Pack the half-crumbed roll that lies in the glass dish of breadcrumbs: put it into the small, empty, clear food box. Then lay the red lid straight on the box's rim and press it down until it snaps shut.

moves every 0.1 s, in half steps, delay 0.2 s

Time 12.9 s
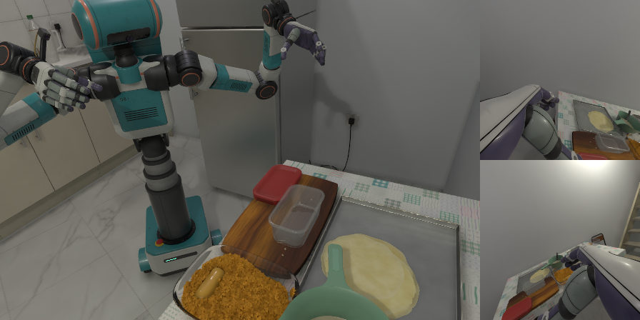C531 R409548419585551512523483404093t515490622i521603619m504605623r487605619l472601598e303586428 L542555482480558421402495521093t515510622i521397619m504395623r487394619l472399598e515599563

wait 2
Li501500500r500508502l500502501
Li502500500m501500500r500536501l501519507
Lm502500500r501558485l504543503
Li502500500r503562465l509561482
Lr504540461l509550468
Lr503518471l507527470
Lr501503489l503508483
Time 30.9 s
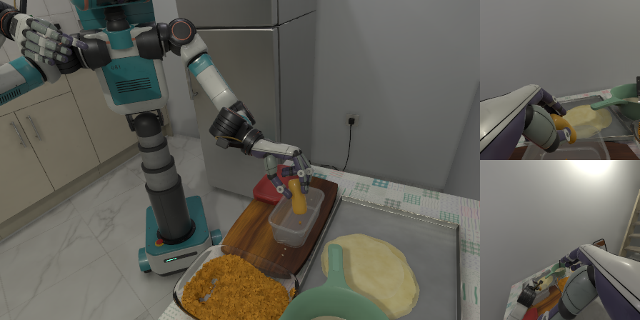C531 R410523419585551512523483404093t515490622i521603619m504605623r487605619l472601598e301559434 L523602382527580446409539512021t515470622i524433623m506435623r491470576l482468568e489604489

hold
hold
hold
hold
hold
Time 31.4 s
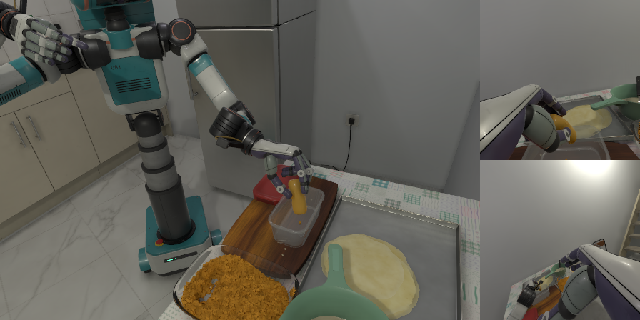C531 R410523419585551512523483404093t515490622i521603619m504605623r487605619l472601598e301559434 L523602382527580446409539512021t515470622i524433623m506435623r491470576l482468568e489604489

hold
hold
hold
hold
hold
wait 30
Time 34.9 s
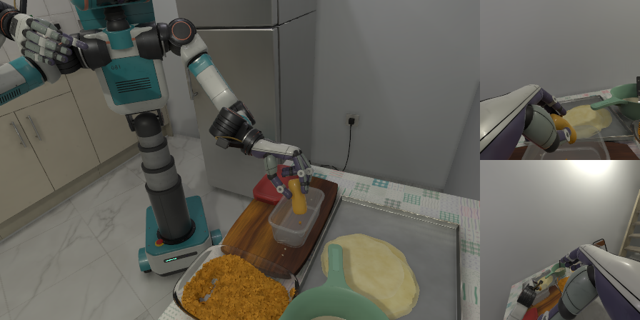C531 R410523419585551512523483404093t515490622i521603619m504605623r487605619l472601598e301559434 L523602382527580446409539512021t515470622i524433623m506435623r491470576l482468568e489604489

hold
hold
hold
hold
hold
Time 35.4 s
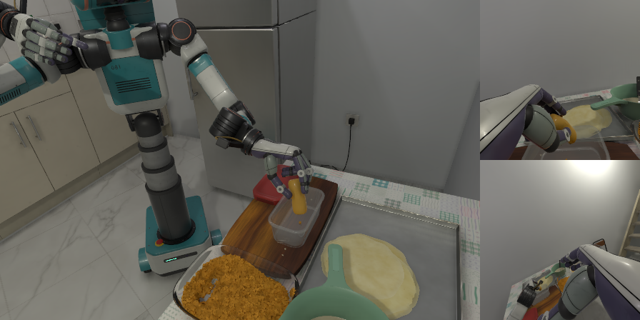C531 R410523419585551512523483404093t515490622i521603619m504605623r487605619l472601598e301559434 L523602382527580446409539512021t515470622i524433623m506435623r491470576l482468568e489604489

hold
hold
hold
hold
hold
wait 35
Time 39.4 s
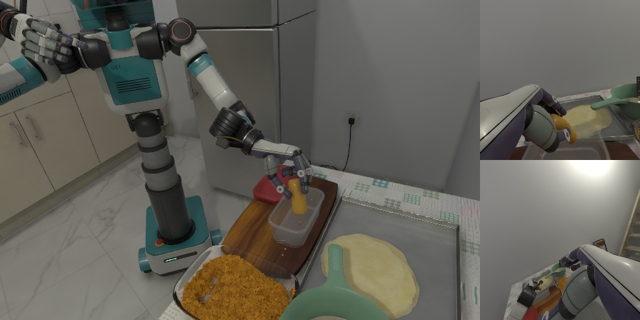C531 R410523419585551512523483404093t515490622i521603619m504605623r487605619l472601598e301559434 L523602382527580446409539512021t515470622i524433623m506435623r491470576l482468568e489604489

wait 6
L498512493502494510500
L496524483506486521500
L493534474511480530500
L492540472515476536500
L494542476513474537500
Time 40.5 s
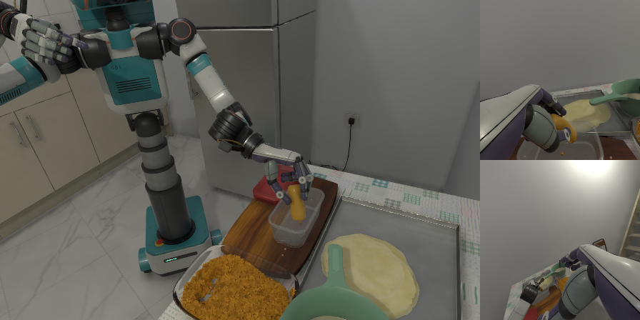C531 R410523419585551512523483404093t515490622i521603619m504605623r487605619l472601598e301559434 L522605380524583449406532508021t515470622i524433623m506435623r491470576l482468568e486603485

L497538485512476536500
L504526501513478531500
L508516515511482527500
L509514518510484526500
L510516519509484523500
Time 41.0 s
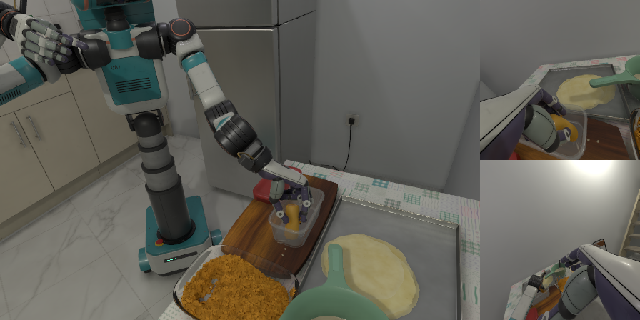C531 R410523419585551512523483404093t515490622i521603619m504605623r487605619l472601598e301559434 L521616377503593464401497486021t515470622i524433623m506435623r491470576l482468568e478595469

L508518515509486520500
L507520514507488519500
L505522512506488515500
L505520509505490512500
L502510507504494508500
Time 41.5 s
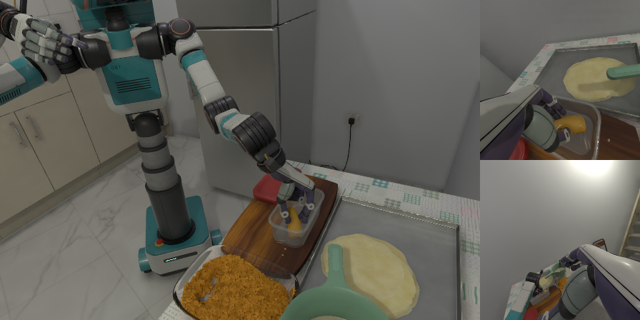C531 R409523419585551512523483404093t515490622i521603619m504605623r487605619l472601598e301559434 L522620381488595470406480474021t515470622i524433623m506435623r491470576l482468568e479590465

L500502503
hold
hold
hold
hold
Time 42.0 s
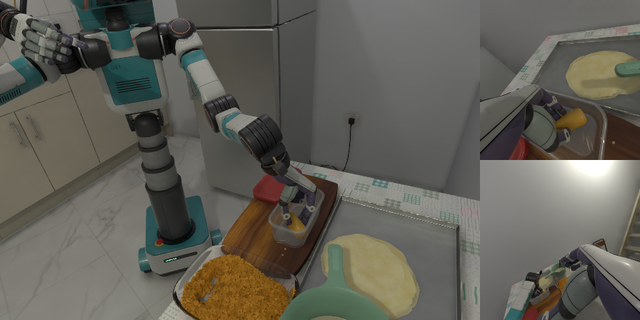C531 R409523419585551512523483404093t515490622i521603619m504605623r487605619l472601598e301559434 L523623382484595472408475469021t515470622i524433623m506435623r491470576l482468568e479588464

hold
hold
hold
hold
hold
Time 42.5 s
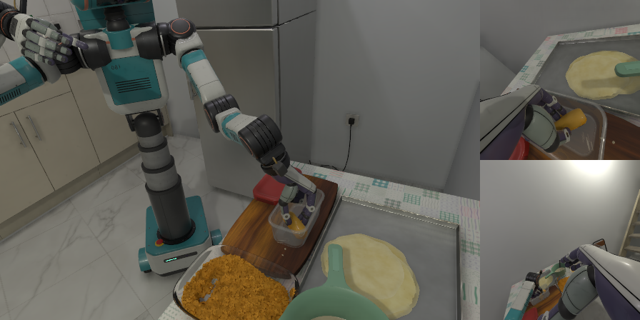C531 R409523419585551512523483404093t515490622i521603619m504605623r487605619l472601598e301559434 L523623382484595472408475469021t515470622i524433623m506435623r491470576l482468568e479588464

hold
hold
hold
hold
hold
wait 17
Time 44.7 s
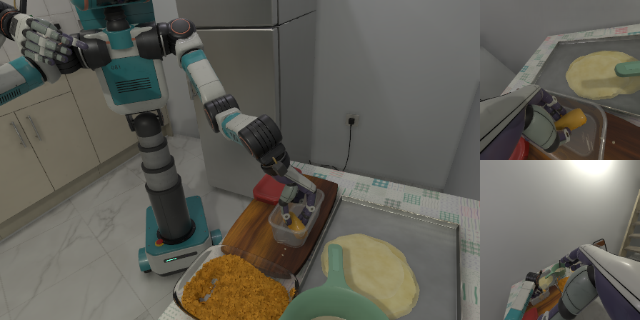C531 R409523419585551512523483404093t515490622i521603619m504605623r487605619l472601598e301559434 L523623382484595472408475469021t515470622i524433623m506435623r491470576l482468568e479588464

hold
hold
hold
hold
hold
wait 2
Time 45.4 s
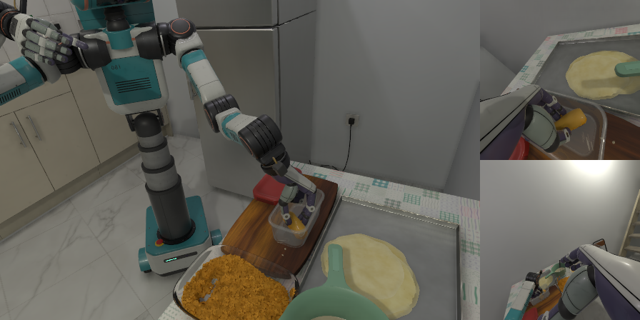C531 R409523419585551512523483404093t515490622i521603619m504605623r487605619l472601598e301559434 L523623382484595472408475469021t515470622i524433623m506435623r491470576l482468568e479588464

hold
hold
hold
hold
hold
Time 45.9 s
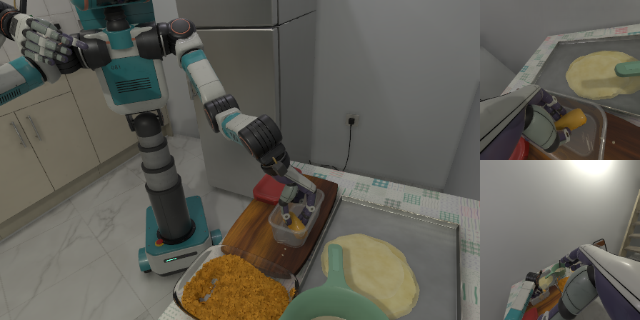C531 R409523419585551512523483404093t515490622i521603619m504605623r487605619l472601598e301559434 L523623382484595472408475469021t515470622i524433623m506435623r491470576l482468568e479588464

hold
hold
hold
hold
hold
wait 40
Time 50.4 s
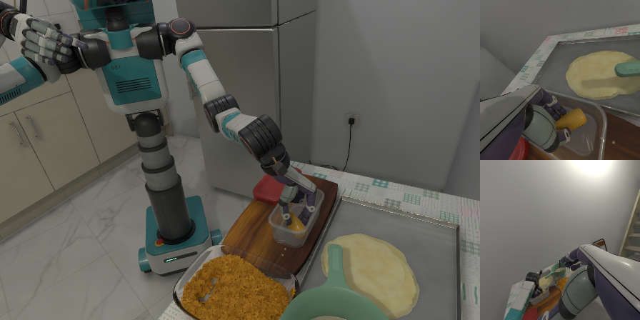C531 R409523419585551512523483404093t515490622i521603619m504605623r487605619l472601598e301559434 L523623382484595472408475469021t515470622i524433623m506435623r491470576l482468568e479588464

hold
hold
hold
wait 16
Lt500498500m500501500
Lt500501500i500499500m500499500r500499501l501499502
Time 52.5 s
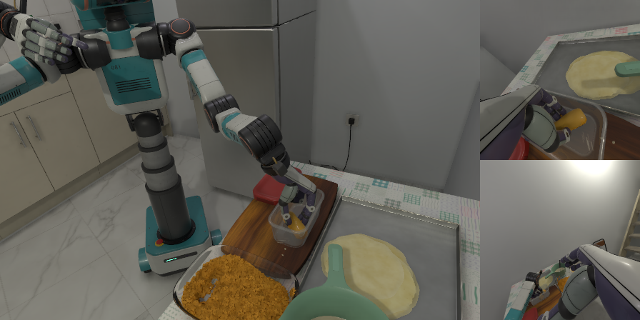C531 R409523419585551512523483404093t515490622i521603619m504605623r487605619l472601598e301559434 L523623382484595472408475469021t515470622i524433623m506435623r491470576l482468568e479588464

Lt500504500i500497500m500496500
Lt500505499m500495499r500499501l500499502
Lt500505499m500495499
Li500499500m500498500l500500501
Lt500501500
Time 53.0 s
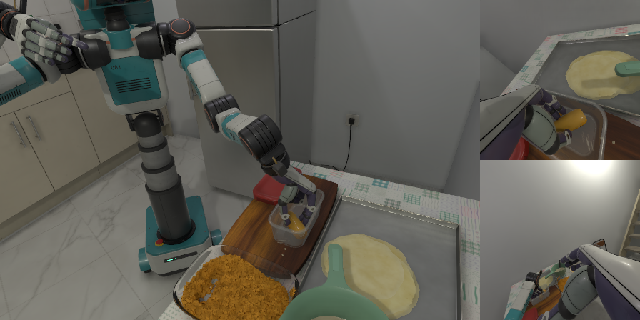C531 R410523419585551512523483404093t515490622i521603619m504605623r487605619l472601598e301559434 L523623382484595472408475469029t515474622i524430623m506431623r491468578l482468570e479588464

hold
L500484500
L500456500
L500428503499508492500
L498408506499520476500
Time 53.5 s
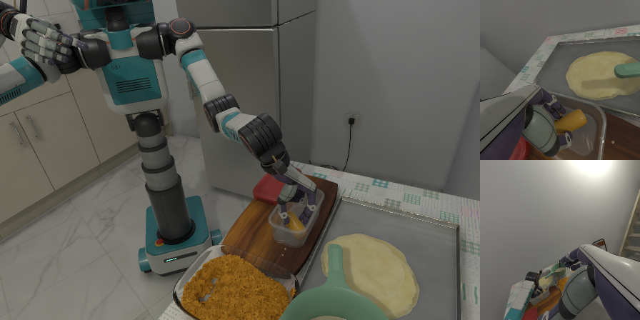C531 R410523419585551512523483404093t515490622i521603619m504605623r487605619l472601598e301559434 L523622382484595472408475469032t515476622i524430623m506429623r491468578l482468570e479588464

L492418522499530463500e520528535
L487448547500536456500e530556567
L481482573500538453500e535578599
L477502590500538453500
L475510599500540453500
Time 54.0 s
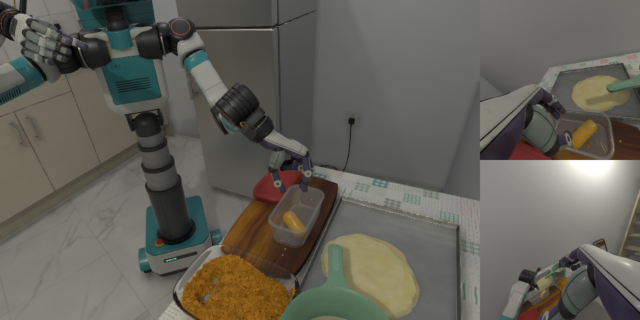C531 R409523419585551512524483404093t515490622i521603619m504605623r487605619l472601598e301559434 L522603387502596473401499488031t515476622i524430623m506430623r491468578l482468570e483593471

L475514602500540453500
L477516600500538453500e552526657
L477516600500538453500e556500661
L480512587500534459500e547484643
L484510567501526470500e536476607
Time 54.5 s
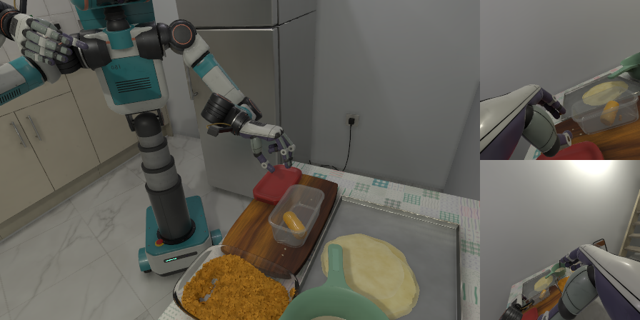C531 R410523419585551512524483404093t515490622i521603619m504605623r487605619l472601598e301559434 L517605412533588466412542523031t515476622i524430623m506430623r491468578l482468570e495608509

L491506539501516483500
L497502516
L500500503498500499500
hold
hold
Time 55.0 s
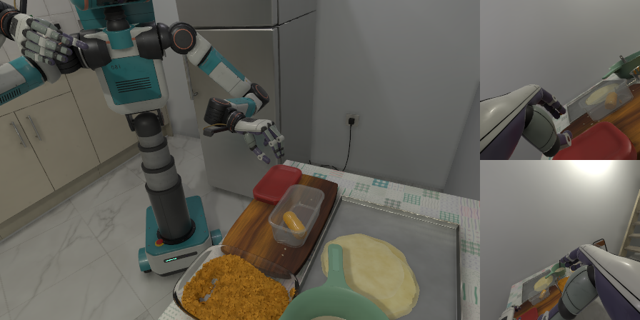C531 R410523419585551512523483404093t515490622i521603619m504605623r487605619l472601598e301559434 L514606427546578458431561539031t515476622i524430623m506430623r491468578l482468570e503604533

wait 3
Lt500502501i500496500m500499500
Lt500515503i500480498m500489500r499498506l500499502
Lt499536500i499458490m499469497r497479527l498492516
Lt500551489i498450480m498454489r495440537l491464532
Lt499546482i497460479m498454483r496415521l487427520
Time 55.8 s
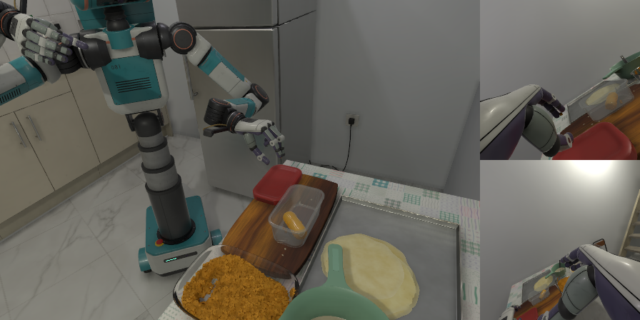C531 R410523419585551512523483404093t515490622i521603619m504605623r487605619l472601598e301559434 L514606427546578458431561539048t515484624i524418622m507424623r491467581l482467571e503604533

Li498479485m498470485r499424499l487421496
Lt501512490i499491492l495442477
Lt501504495m499492494l499474479
Lm500495496r500490493l501491489
Ll500496495
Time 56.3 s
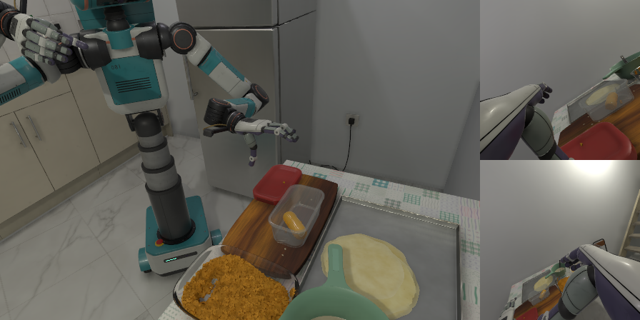C531 R410523419585551512523483404093t515490622i521603619m504605623r487605619l472601598e301559434 L514606427546578458431561539093t514536607i521370600m504372606r487375605l468382584e503604533

L502504501505500504500t500497502i500504504m500505505r500501502l502504505
L504510498513498513500t500493504i500507507m500509508r500508508l503508510
L508518494521498522500t500491507i500510509m500512510r500512510l503509511
L509526489527498530500t500490508i500511509m500512509r500512509l502509509
L510528490532496534500t500488508i500512508m500512508r500511508l501509508
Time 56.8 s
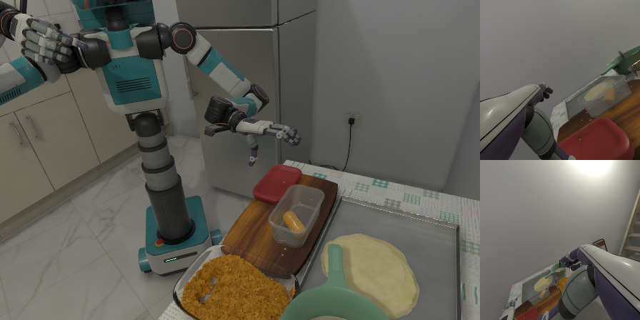C531 R410523419585551512523483404093t515490622i521603619m504605623r487605619l472601598e301559434 L514608427543582461428557541093t515534607i521373602m504373608r487372604l469380583e503604532

L510528490533496535500t500489507i500511508m500505504r500505503l501505504
L509528492532496534500t500491505i500505504m500505503r500504503l500504503e504492451
L508526494527498530500i500504503m500503502r500503502
L505526494521498522500t500495503i500504501m500504502
L504528495511498515500t500509495i500502500m500501500r500501501
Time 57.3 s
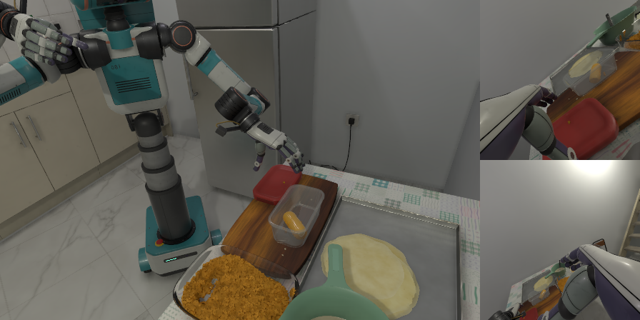C531 R409523419585551512523483404093t515490622i521603619m504605623r487605619l472601598e301559434 L516616425515598488415519549093t515518619i521389615m504386618r487386614l472392593e503604520

L503532497505500509500t500505496m500500501r500501500
L503532500504500508500t500501498i500499500
L502524501503500505500t500493503i500503503m500503503r500504502l500504503
L500512500t500490505i500507504m500507503r500507504l500506505
Lt500489504i500509504r500510503l501508505
